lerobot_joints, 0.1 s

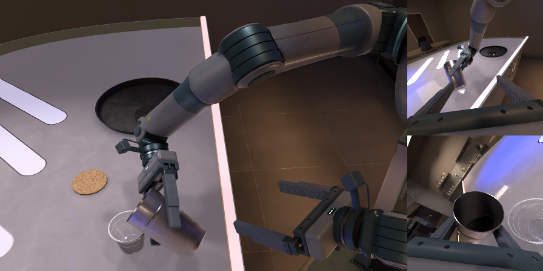R joints 102 8 140 84 115 99 -85, 732 -346 123, 58 75 -32, 18 -50 -84, 85. L joints 89 20 -98 94 -47 24 -50, 608 -187 215, -3 -91 -42, -100 3 0, 128. Torso joints 802. Camera 1048 70 790, -57 -53 -62, -67 74 -3
{"right_j1.pos": 102.0, "right_j2.pos": 7.6, "right_j3.pos": 139.8, "right_j4.pos": 84.2, "right_j5.pos": 114.8, "right_j6.pos": 98.6, "right_j7.pos": -84.6, "right_grip.pos": 67, "left_j1.pos": 89.1, "left_j2.pos": 20.4, "left_j3.pos": -97.9, "left_j4.pos": 93.5, "left_j5.pos": -47.0, "left_j6.pos": 24.3, "left_j7.pos": -49.9, "left_grip.pos": 100, "t1.pos": 802.3}

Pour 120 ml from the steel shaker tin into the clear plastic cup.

{"right_j1.pos": 102.1, "right_j2.pos": 7.7, "right_j3.pos": 139.9, "right_j4.pos": 84.5, "right_j5.pos": 114.8, "right_j6.pos": 98.7, "right_j7.pos": -84.5, "right_grip.pos": 59, "left_j1.pos": 89.1, "left_j2.pos": 20.4, "left_j3.pos": -97.9, "left_j4.pos": 93.6, "left_j5.pos": -47.0, "left_j6.pos": 24.3, "left_j7.pos": -49.9, "left_grip.pos": 100, "t1.pos": 802.5}
